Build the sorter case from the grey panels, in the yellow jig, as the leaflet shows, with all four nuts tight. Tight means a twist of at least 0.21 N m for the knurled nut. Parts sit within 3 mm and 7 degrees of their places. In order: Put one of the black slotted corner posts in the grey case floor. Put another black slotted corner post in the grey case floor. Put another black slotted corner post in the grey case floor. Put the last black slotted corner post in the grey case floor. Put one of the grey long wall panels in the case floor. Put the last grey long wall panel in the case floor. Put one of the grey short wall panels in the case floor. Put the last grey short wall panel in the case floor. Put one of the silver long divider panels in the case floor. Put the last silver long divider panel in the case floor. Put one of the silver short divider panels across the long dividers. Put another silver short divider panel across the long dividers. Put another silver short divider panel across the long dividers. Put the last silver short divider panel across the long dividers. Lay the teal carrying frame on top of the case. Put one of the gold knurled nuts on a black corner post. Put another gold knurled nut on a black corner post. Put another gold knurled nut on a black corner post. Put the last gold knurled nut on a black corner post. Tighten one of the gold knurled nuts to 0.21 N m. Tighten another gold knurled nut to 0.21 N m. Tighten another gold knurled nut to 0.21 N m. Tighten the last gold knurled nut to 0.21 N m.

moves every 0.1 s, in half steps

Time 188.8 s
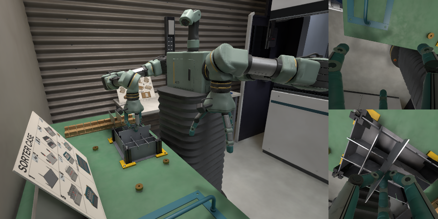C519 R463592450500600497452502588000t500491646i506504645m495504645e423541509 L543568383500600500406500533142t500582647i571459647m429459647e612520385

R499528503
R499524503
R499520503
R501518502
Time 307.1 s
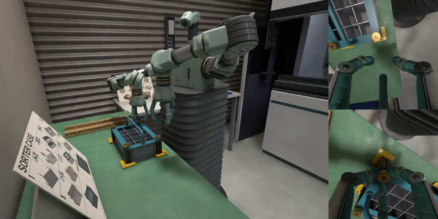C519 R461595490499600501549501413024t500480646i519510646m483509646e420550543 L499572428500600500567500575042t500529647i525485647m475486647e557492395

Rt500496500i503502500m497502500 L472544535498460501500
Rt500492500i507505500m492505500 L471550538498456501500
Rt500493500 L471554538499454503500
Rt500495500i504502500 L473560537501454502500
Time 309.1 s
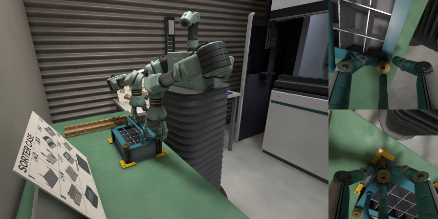C519 R461595490500600501549501413043t500470646i525515647m475515647e420550543 L491595437500600500527500596042t500529647i526486646m475486647e540508396

R503498501500460500500 L502498503498460501500
R504498500500416500500 L504498502500416500500
R506496499500380500500 L504500502500380500500
R505496501500364500500 L504500500500364500500
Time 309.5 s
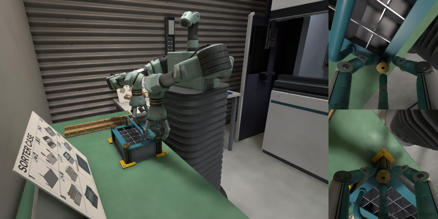C519 R461595490499600501577501436043t500470646i525515647m475515647e419546543 L491595437500600500492500600042t500529647i526486646m475486647e541510395

R505496501500358500500 L504500500500358500500
R504498502500356500500 L503498501500356500500
R501498502500356500500 L503498501498356501500
R501498502499356498500 L501498502498356501500
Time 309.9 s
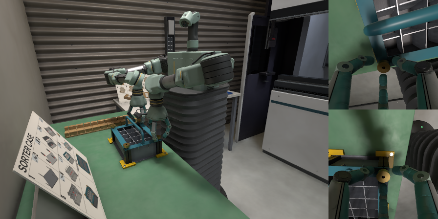C519 R462595489499600500599501511043t500470646i525515647m475515647e417538542 L491595437500600500423500564042t500529647i526486646m475486647e543516394

R501496502499356498500 L502498503498356501500e503534498
R501498502500356500500 L502496503500356500500
R501498502500356500500 L503496501500356500500
R501496502500356500500 L503496501500356500500
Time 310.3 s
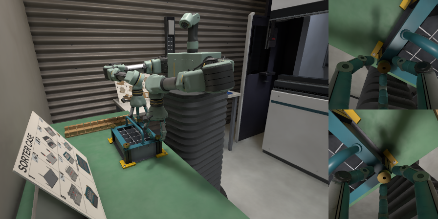C519 R462596489500600500561501579043t500470646i525515647m475515647e416530541 L491595437500600500401500488042t500529647i526486646m475486647e544522393

R501496502500356500500 L503498501500356500500
R501498502500356500500 L501498502500356500500
R501498502500356500500 L501498502500356500500
R503496501500356500500 L501498502500356500500
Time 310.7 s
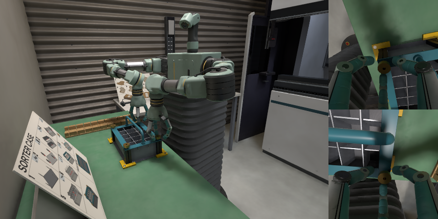C519 R463595489500600500484500599043t500470646i525515647m475515647e416523540 L491595437500600500440501420042t500529647i526486646m475486647e545528393

R503496501500356500500 L501498502500356500500
R503496501500356500500 L501498502500356500500
R502496503500356500500 L501498502500356500500
R499496503500356500500e507452489 L501498502500356500500
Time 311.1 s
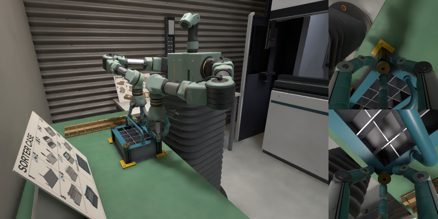C519 R463595489500600500418500557043t500470646i525515647m475515647e417515539 L491595437500600501516501401042t500529647i526486646m475486647e546535393

R502498503500356500500 L500498504500356500500
R501498502500356500500 L502496503500362500500
R501500502500356500500 L502500503500396500500
R501498502500356500500
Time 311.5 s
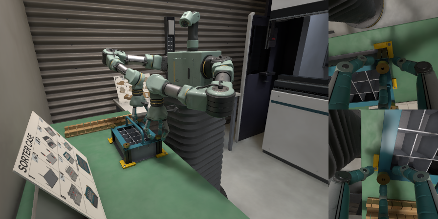C519 R463595490500600500402500479043t500470646i525515647m475515647e419508536 L491595437499600501580501440043t500529647i526486646m475486647e546542394

R501496502500356500500 L501498502500476500500
R501498502500356500500
R502498503500356500500
R501498502500360500500
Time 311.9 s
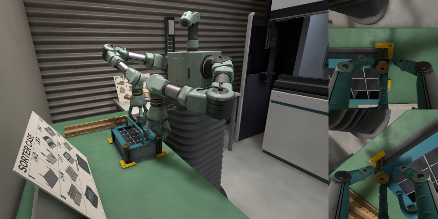C519 R463595490500600500447500415043t500470646i525515647m475515647e421502534 L491595437499600501586501448042t500529647i526486646m475486647e546543394

R501498502500396500500
R501498502500440500500
hold
hold
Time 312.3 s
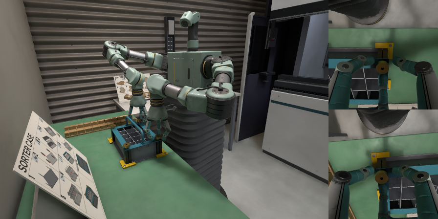C519 R462595490500600500490500400043t500470646i525515647m475515647e422498533 L491595437499600501586501448042t500529647i526486646m475486647e546543394

hold
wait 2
R499496503t500502501i497498500m504498500 L501498502t500496500i497501501m504502500
Rt500511501i491494500m510494500 L501500502t500489500i490505501m505503500
R498496504t500509501i493496500m504497500 Li490505500m505503500
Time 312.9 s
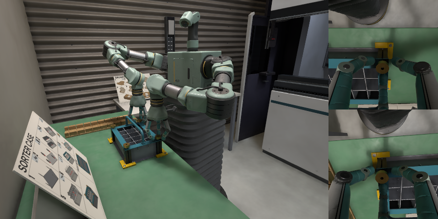C519 R462595490500600500491500400037t500473647i523513647m478513647e422498533 L491595437499600501586501448036t500525647i523487647m478487647e546543394

Rt500505498i493496497m508495497 Lt500494500i494503500m505503500
Rt500511495i485492493m515491493 Li498501499
Rt500516492i480488489m522487488 Lt500496498i493504497m506503497
Rt500514494i483490492m518490491 Lt500492496i488507494m510506494
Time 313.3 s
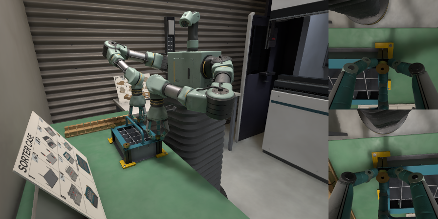C519 R462595490500600500491500400021t500480646i515509645m485509645e422498533 L491595437500600501586501448024t500518646i518490647m482490647e546543394

Rm516490491 Lt500495497i492505496m506503496
Rt500511496i488493494m512492494 Lt500494497i489506494m508505495
Lt500491496i485508492m513507494
Rm512491493 Li484508492m513508493
Rt500511495
Lt500491496
Lt500490495i483508491m514508492
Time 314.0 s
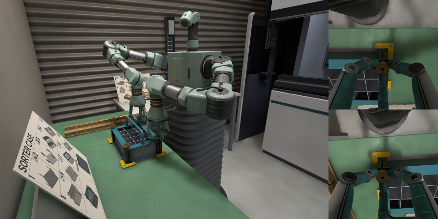C519 R462595490500600500491500400021t500480646i515509645m485509646e422498533 L491595437500600501586501448022t500517645i517491646m483490646e546543394

R502498503500524500500 L500496500500524500500t500488495i481509490m516510492
R501498502500566500500 L500496500500568500500t500487493i479510488m518511490
R501498502500606500500 L500496500500610500500t500488495i482509490m516509492
R501498502500630500500 L498496501500634500500t500487494i480511489m519510490
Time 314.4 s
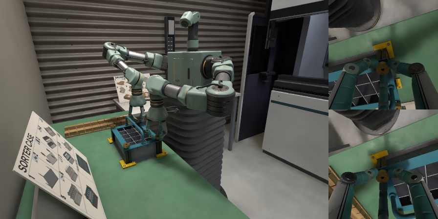C519 R462595490500600500455500411021t500480646i515509645m485509646e421500534 L491595437500600501560501420021t500517645i516490646m482491646e546540394

R499498503500638500500 L498496501500644500500t500486493i480512488m520510489
R500498504500640500500i487491493m514490492 L498496501500646500500
R500498504500642500500t500512494i486490492m515489491 L497496502500648500500
R500498504500642500500t500514493i484489490m517488490 L497496502501648502500
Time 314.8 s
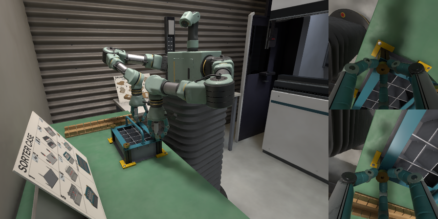C519 R462595490501600500405501469021t500480646i515509645m485509646e419506537 L491595437501600501483501401021t500517645i516491646m482491646e545533393

R500498504500642500500t500516492i482488488m518487488 L497496502501648502500
R500498504500642500500 L497498502501648502500
R503498505500642500500i482488489 L498498504498648501500
R502498503500642500500 L498496504498646501500
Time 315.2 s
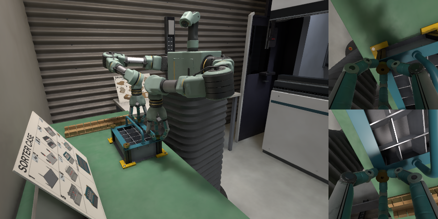C519 R462595490501600500411501546021t500480646i515509645m485509646e417513540 L491595437501600500416501446021t500516645i516490646m482491646e544526393

R502498503500642500500 L499496505500646500500
R503498505501642502500 L499496505500646500500
R503498505501642502500 L500496504500648500500
R504498502501642502500 L501496506500648500500
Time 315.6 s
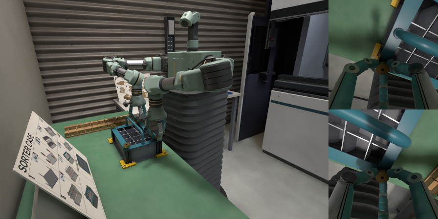C519 R462595490500600500471500596021t500480646i515508645m485509645e416520541 L491595437501600499403501525021t500516645i515490646m482491646e542520393

R504498502500642500500 L501496506500648500500m521509489
R504498502498642501500 L503496505500646500500
R504498502498642501500 L504496507500646500500
R504498502500644500500 L506496506500646500500
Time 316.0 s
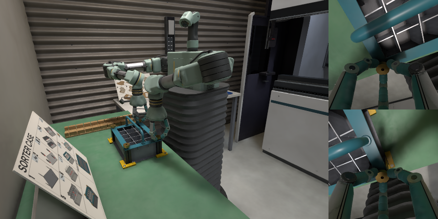C519 R462595490500600499548501588021t500480646i514508645m485509645e416528543 L491595438500600499452501588021t500516645i516491646m483490646e541514394

R503498501500644500500 L505496504500648500500
R503498501500642500500e506542499 L505496504500648500500
R503498501500642500500i484488489m518487488 L505496504500648500500
R503498501500642500500 L505496501500646500500e489462513
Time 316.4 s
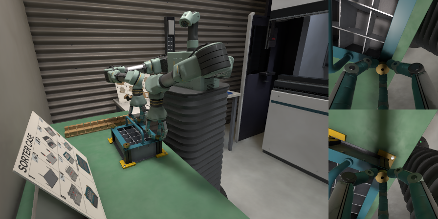C519 R462595490500600499596500527021t500480646i514508645m485509645e416536543 L491595438499600500533501595021t500516645i516491646m483490646e539508396

R501498502500642500500 L504496500500646500500
R501498502500642500500 L504496500500646500500
R501498502500642500500 L504496500500648500500
R501498502502642499500 L503498498500648500500
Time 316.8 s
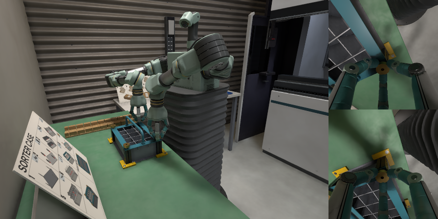C519 R462595490499600500586500450021t500480646i514508645m485509645e418544543 L491595438499600501591501540021t500516645i516491646m483490646e538503398

R501498502502618499500 L503498498500622500500
R501498502500576500500 L502496499499578498500i479510487
R502498503500536500500i484487489m517486488
R502498503
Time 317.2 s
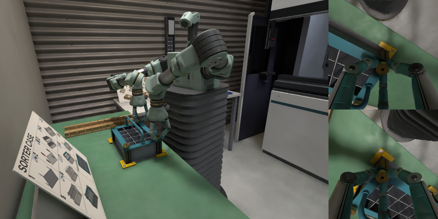C519 R462595490500600500557500418021t500480646i514508645m485509645e419549543 L491596438500600501600500497021t500516645i516491646m483490646e537500399

hold
hold
Rt500512495i488490493m513489492 Lt500490495i484508491m516508492
R500498504500488500500t500504499i496496498m505496498 L500496500498488501500t500497499i494503498m505503498
R500496504500472500500t500499500i501500500m499500500 L500496500498472501500t500501500i501500500m499500500
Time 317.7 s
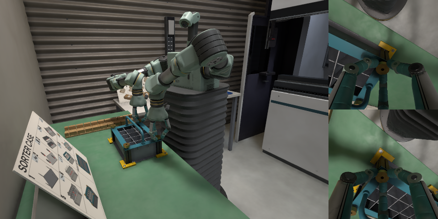C519 R462595490500600500557500418021t500479646i515509645m484509646e419549543 L491595438500600500600500497021t500517645i516490646m483490646e537499399

R500498504500434500500t500498500i502501500m498501500 L498496501500434500500t500502500i501499500m498499500
R500498504500400500500t500497500i503501500m498501500 L498496501500398500500t500503500i502498500m497498500
R500498504500374500500t500496500i503501500m497502500 L498498501500372500500t500504500i502497500m497498500
R499496503500364500500t500494500i508504500m493505500 L498498501498360501500t500510500i507495499m493496500
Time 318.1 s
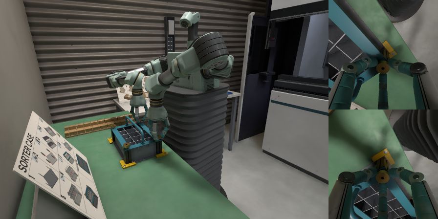C519 R462595490500600500588500452028t500476646i518511646m481510646e418544543 L491595437500600500590500543029t500521646i519489647m480488646e538502398

R501496502500360500500t500495500 L501498502500358500500t500511500i506496500m495498500
R501496502500360500500i506503501 L501496502498356501500t500507500
R501498502500360500500t500498500 L504498502500356500500
R502498503500360500500 L504498502498356501500t500499500i501500500
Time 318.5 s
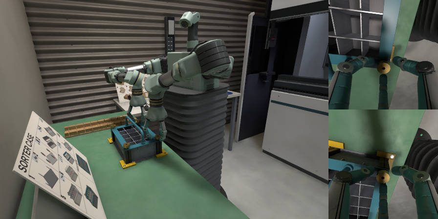C519 R462595490500600500596500528042t500471646i525514646m475514646e416536543 L491595437500600500532500595043t500530646i525485647m475486646e539507396

R502498503500360500500 L503500501500356500500
R504496502500360500500 L501498502498356501500
R503496501500358500500 L501498502500356500500
R503496501500358500500 L501498502500356500500
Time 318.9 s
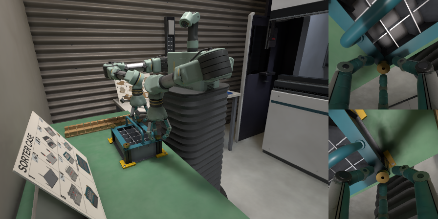C519 R462595490500600500547500588043t500471646i525514647m475515646e416528542 L491595437500600499453501589042t500529646i525485646m475486646e541513395

R501496502500360500500 L501498502500356500500e506532494
R501498502500360500500 L501498502498356501500
R501498502500360500500 L502498503500356500500
R501498502499360498500 L502498503500356500500
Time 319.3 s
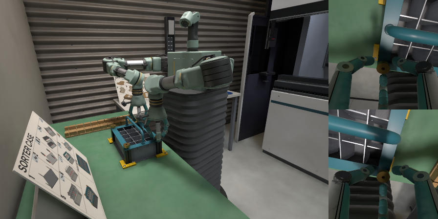C519 R463595490500600500471500596043t500471646i525514647m475515646e416520540 L491595437501600500404501527042t500529646i525485646m475486646e542518394

R501496502499360498500 L502498503500356500500
R500496500500360500500 L501496502500356500500
R501496502500360500500 L501496502498356501500
R501498502500360500500 L503498501500356500500
